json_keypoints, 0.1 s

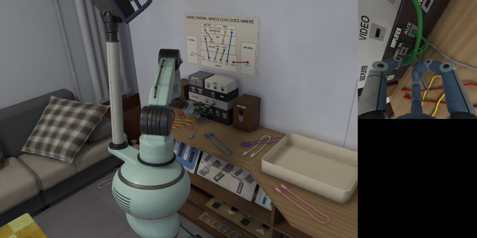R 580 326 61, 75 0 -66, -66 0 -75, 13, tips 0 -28 145, 8 1 135, -7 0 135. Base. Camera -716 -866 923, 61 65 -45, 70 -71 -7
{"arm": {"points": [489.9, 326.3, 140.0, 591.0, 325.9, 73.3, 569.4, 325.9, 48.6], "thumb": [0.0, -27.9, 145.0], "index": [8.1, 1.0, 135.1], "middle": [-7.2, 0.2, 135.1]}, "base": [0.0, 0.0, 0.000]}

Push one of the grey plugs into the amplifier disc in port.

{"arm": {"points": [492.3, 326.0, 139.7, 589.4, 327.1, 68.5, 576.3, 327.1, 53.4], "thumb": [0.0, -20.9, 142.0], "index": [-1.9, -1.4, 128.9], "middle": [3.4, -1.4, 128.7]}, "base": [-0.3, 0.0, 0.000]}
